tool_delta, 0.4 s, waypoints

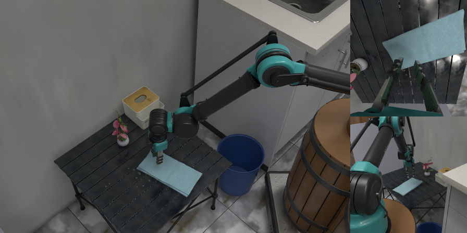R -78 1378 962, -6 100 6, 41 8 -91, 32. Camera 1897, 0 76 65, 100 0 0

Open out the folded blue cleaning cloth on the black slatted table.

R506537506498504549500
